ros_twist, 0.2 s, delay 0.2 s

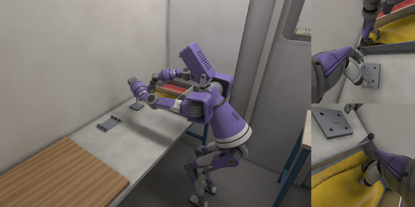R 705 -136 826, -16 -25 -95, 90 35 -25, 30, tips 16 27 123, 20 70 124, 4 74 125, -13 71 122. L 700 67 904, -6 8 -99, -58 81 10, 70, tips 15 -4 125, 21 -89 125, 4 -89 125, -13 -90 122. Base. Camera -335 1154 1760, 52 -68 -52, -80 -60 -2

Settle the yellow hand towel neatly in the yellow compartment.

right_twist: {linear: {x: -0.003, y: -0.013, z: 0.004}, angular: {x: 0.04, y: 0.12, z: -0.29}}
right_gripper: {position: 0.032}
right_thumb: {thumb_x: -0.005, thumb_y: -0.032, thumb_z: 0.010}
right_index: {index_x: 0.000, index_y: 0.005, index_z: 0.007}
right_middle: {middle_x: 0.000, middle_y: 0.000, middle_z: 0.006}
right_ring: {ring_x: 0.000, ring_y: 0.009, ring_z: 0.000}
left_twist: {linear: {x: 0.000, y: 0.000, z: 0.000}, angular: {x: 0.00, y: 0.00, z: 0.00}}
left_gripper: {position: 0.070}
left_thumb: {thumb_x: 0.000, thumb_y: 0.000, thumb_z: 0.000}
left_index: {index_x: 0.000, index_y: 0.000, index_z: 0.000}
left_middle: {middle_x: 0.000, middle_y: 0.000, middle_z: 0.000}
left_ring: {ring_x: 0.000, ring_y: 0.000, ring_z: 0.000}
cmd_vel: {linear: {x: 0.000, y: 0.000}, angular: {z: 0.00}}
